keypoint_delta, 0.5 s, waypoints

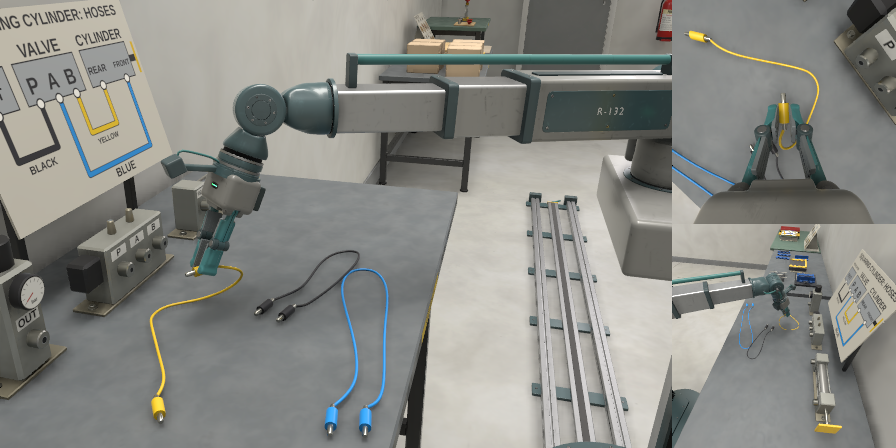R -185 396 787, -35 90 -26, -60 0 80, 13. Camera 490, 0 39 92, 100 0 0

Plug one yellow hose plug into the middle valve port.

R499501574459500561497500562
